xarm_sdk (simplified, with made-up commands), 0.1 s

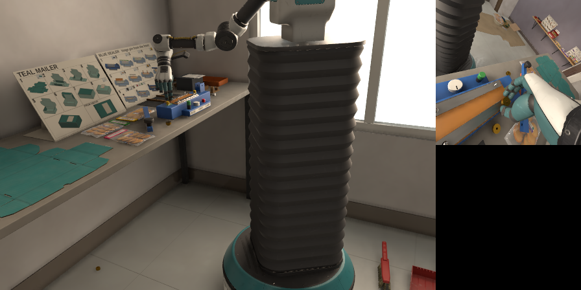R 453 -383 864, 0 0 -100, 7 100 0, 22, tips 15 28 124, 23 65 125, 6 66 125, -10 40 66, -21 39 59. Base. Camera 394 1232 1277, -9 -92 -38, -99 11 -5
arm.set_servo_cartesian([453.3, -383.4, 864.2, 179.8, 0.0, 176.3])
arm.set_gripper_position(195)
arm.move_thumb(15.3, 28.3, 124.3)
arm.move_index(23.4, 64.8, 125.1)
arm.move_middle(6.0, 65.8, 125.1)
arm.move_ring(-9.6, 40.3, 66.0)
arm.move_little(-21.3, 39.1, 59.2)
base.move(0.0, 0.0, 0.0)

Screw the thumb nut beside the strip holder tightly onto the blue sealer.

arm.set_servo_cartesian([453.4, -383.6, 866.1, 179.7, 0.0, 176.8])
arm.set_gripper_position(94)
arm.move_thumb(15.3, 29.3, 124.3)
arm.move_index(24.4, 64.8, 125.1)
arm.move_middle(6.0, 64.8, 125.1)
arm.move_ring(-10.6, 40.3, 66.0)
arm.move_little(-21.4, 39.1, 60.2)
